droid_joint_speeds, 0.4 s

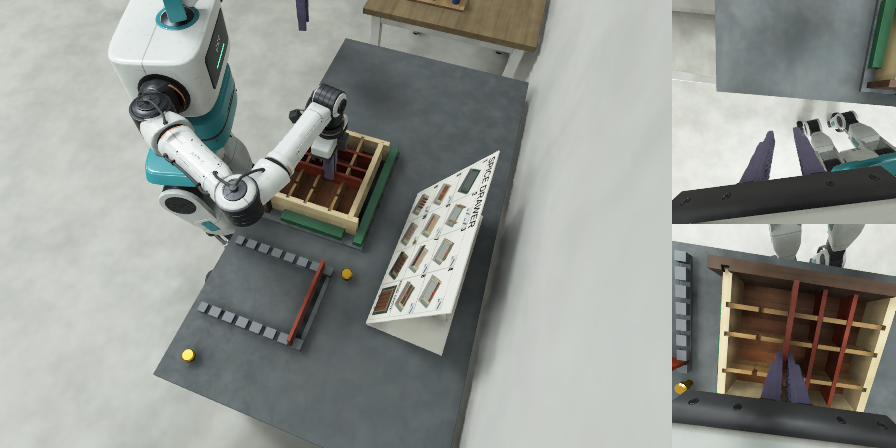R joints 90 47 -84 108 -88 96 -101, 439 -206 93, 0 -1 -100, 32 95 -1, 7. L joints -39 110 61 125 115 -97 47, 331 301 196, 0 0 -100, -9 -100 0, 34. Torso joints 354. Base. Camera 483 -911 1021, -2 50 -86, 100 4 0

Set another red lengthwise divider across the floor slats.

[-0.01, 0.00, -0.01, 0.00, -0.01, -0.01, 0.00, 1.00, 0.00, 0.00, 0.00, 0.00, 0.00, 0.00, 0.00, 0.73, 0.000, 0.000, 0.000, 0.000]
